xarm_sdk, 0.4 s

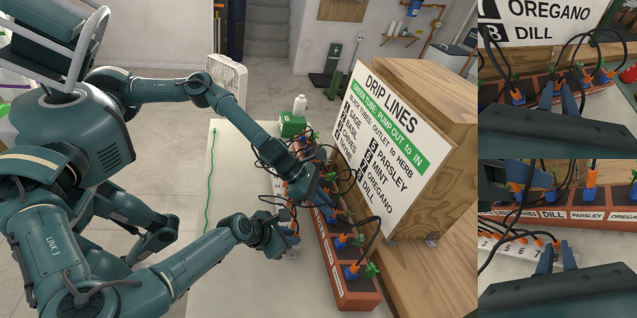R 608 -183 848, 76 32 -56, 38 -92 -1, 17. L 697 -143 920, 74 -35 -57, -43 -90 0, 17. Base. Camera 429 -582 1435, 4 77 -64, 100 -1 6
right.set_servo_cartesian([607.8, -183.3, 848.1, -179.4, -55.8, 21.8])
right.set_gripper_position(130)
left.set_servo_cartesian([696.7, -142.8, 920.4, 179.9, -55.2, -25.3])
left.set_gripper_position(130)
base.move(0.0, 0.0, 0.0)

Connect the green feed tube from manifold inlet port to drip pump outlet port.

right.set_servo_cartesian([585.0, -191.5, 870.0, -183.6, -52.0, 27.7])
left.set_servo_cartesian([643.3, -111.1, 964.5, 186.2, -47.8, -34.5])
base.move(0.1, 0.0, 0.0)
